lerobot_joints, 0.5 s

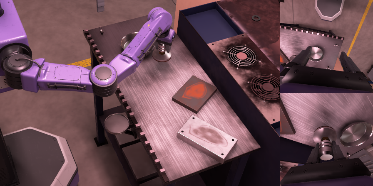R joints 87 35 104 71 57 96 143, 663 -173 117, 25 23 -94, -68 73 0, 38. L joints 163 -2 34 91 17 -88 62, 449 33 263, 0 0 -100, 0 100 0, 94. Torso joints 695. Camera -9 -1384 1358, 29 61 -74, 92 -40 3
{"right_j1.pos": 86.7, "right_j2.pos": 34.8, "right_j3.pos": 103.5, "right_j4.pos": 71.0, "right_j5.pos": 57.0, "right_j6.pos": 96.2, "right_j7.pos": 142.9, "right_grip.pos": 40, "left_j1.pos": 163.1, "left_j2.pos": -1.5, "left_j3.pos": 34.1, "left_j4.pos": 91.1, "left_j5.pos": 17.4, "left_j6.pos": -88.3, "left_j7.pos": 61.6, "left_grip.pos": 100, "t1.pos": 695.1}

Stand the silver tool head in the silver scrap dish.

{"right_j1.pos": 85.3, "right_j2.pos": 24.1, "right_j3.pos": 104.0, "right_j4.pos": 74.9, "right_j5.pos": 54.0, "right_j6.pos": 96.4, "right_j7.pos": 149.6, "right_grip.pos": 29, "left_j1.pos": 163.2, "left_j2.pos": -1.5, "left_j3.pos": 34.1, "left_j4.pos": 91.2, "left_j5.pos": 17.4, "left_j6.pos": -88.2, "left_j7.pos": 61.6, "left_grip.pos": 100, "t1.pos": 695.4}
